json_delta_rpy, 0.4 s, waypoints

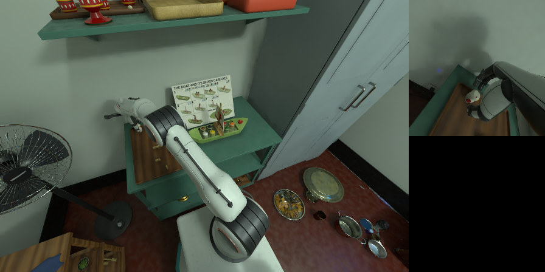R 844 303 60, 0 0 -100, 100 -3 0, 60, tips 21 26 177, 34 107 178, 9 107 178, -14 57 94, -31 55 84. Base. Camera 16 131 788, 61 -23 -76, -35 -94 0

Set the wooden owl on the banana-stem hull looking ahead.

{"arm": {"position": {"x": -0.1, "y": 0.3, "z": 0.1}, "grip": 0.35, "thumb": {"thumb_x": 0.0, "thumb_y": 6.0, "thumb_z": 0.0}, "index": {"index_x": 0.0, "index_y": -5.0, "index_z": 0.0}, "middle": {"middle_x": 0.0, "middle_y": -6.0, "middle_z": 0.0}, "ring": {"ring_x": 0.0, "ring_y": -0.1, "ring_z": 0.0}, "little": {"little_x": 0.1, "little_y": 0.5, "little_z": -0.3}}, "base": {"forward": 0.0, "left": -0.1, "turn_left": 0.0}}
